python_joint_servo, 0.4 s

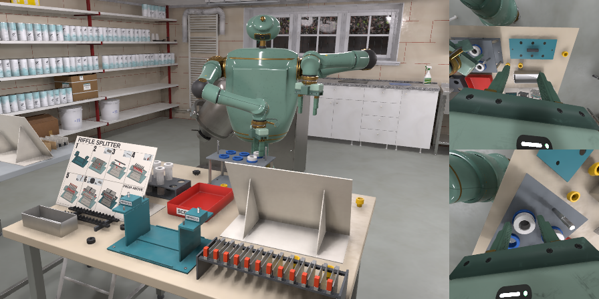R joints 78 5 -105 96 -132 90 -54, 337 38 164, 0 0 -100, 85 53 0, 54. L joints 111 57 -104 119 135 -106 69, 381 252 375, 0 0 -100, 42 91 0, 58. Torso joints 510. Base. Camera 2051 271 663, -94 -22 -27, -23 97 1
right.servo_j([1.365, 0.085, -1.837, 1.678, -2.308, 1.576, -0.936])
right.gripper.move(0.054)
left.servo_j([1.945, 0.994, -1.812, 2.076, 2.349, -1.852, 1.206])
left.gripper.move(0.058)
torso.move(0.510)
base.move(0.000, 0.000, 0.000)

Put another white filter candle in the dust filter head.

right.servo_j([1.383, 0.085, -1.828, 1.692, -2.297, 1.590, -0.936])
